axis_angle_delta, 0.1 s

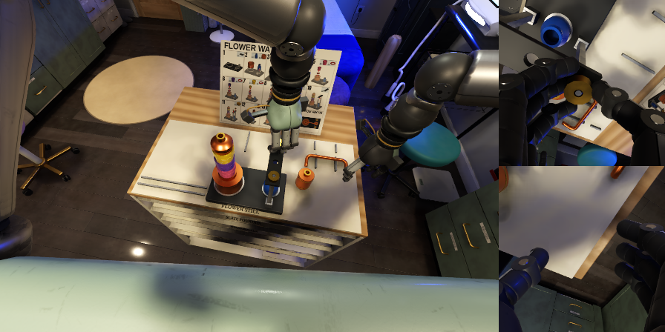R 444 -302 992, 0 0 -100, 42 -91 -1, 64, tips 0 -41 145, 23 40 146, 0 40 147, -23 40 147. L 478 -58 1080, 0 0 -100, 96 29 0, 21, tips 0 17 144, 23 -12 144, 0 -21 147, -23 -11 145. Base. Head 3 58. Camera 124 0 1515, 53 3 -85, 5 -100 0

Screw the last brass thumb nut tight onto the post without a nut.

right position: 0.0 0.0 0.0; gripper: 6.4; thumb: 0.0 0.0 0.0; index: 0.0 0.0 0.0; middle: 0.0 0.0 0.0; ring: 0.0 0.0 0.0
left position: 0.1 0.0 0.1; rotation: 0.00 -0.02 -1.00 28.0; gripper: 0.6; thumb: 0.0 -1.0 -0.4; index: 0.0 0.0 0.0; middle: 0.0 1.2 -0.4; ring: 0.0 0.0 0.0
base: 0.0 0.0 0.0
